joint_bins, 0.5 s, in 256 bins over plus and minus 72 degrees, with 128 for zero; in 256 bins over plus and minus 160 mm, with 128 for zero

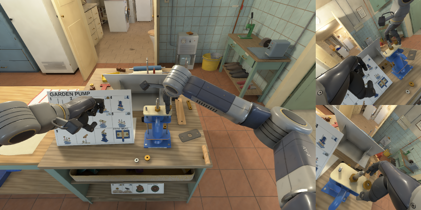R joints 18 79 -76 82 45 -83 59, 596 -40 268, 0 0 -100, 100 1 0, 60, tips 15 9 125, 23 84 126, 6 83 126, -10 40 66, -21 40 59. L joints 83 99 -89 126 68 -37 45, 459 208 330, 25 -18 -95, -92 26 -29, 20, tips 17 -23 106, 17 -72 108, 6 -43 74, -10 -40 66, -21 -39 60. Torso joints 671. Base. Head 0 43. Camera 118 2 717, 73 0 -68, 0 -100 0

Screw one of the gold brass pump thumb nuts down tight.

108 131 129 113 117 92 183 108 128 130 128 128 125 128 128 125 127 128 128 128 128 128 128 128 128 128 128 128 128 128 53 128 128 128 128 128 128 128 128 128 128 128 128 128 128 128 128 128 128 128 128 128
